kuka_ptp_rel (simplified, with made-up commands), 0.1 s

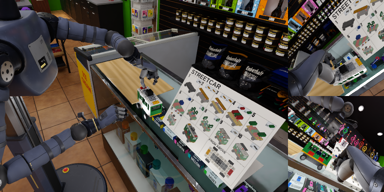R joints -7 34 -44 116 -95 -27 113, 448 -56 79, 78 37 -50, 45 21 87, 0, tips 21 44 80, 17 46 124, 6 43 74, -10 40 66, -22 39 60. L joints 69 23 -73 104 35 -106 90, 558 71 167, 1 0 -100, -92 -40 -1, 25, tips 15 -19 124, 15 -74 125, 7 -44 74, -10 -40 66, -21 -39 60. Torso joints 864. Base. Camera 511 -748 674, 2 82 -58, 100 -3 0

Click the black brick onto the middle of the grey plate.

R: PTP_REL {A1 -1.37, A2 1.56, A3 0.74, A4 2.07, A5 0.77, A6 -0.23, A7 -0.54}
L: PTP_REL {A1 0.57, A2 1.71, A3 0.71, A4 1.86, A5 1.20, A6 -0.67, A7 -0.25}
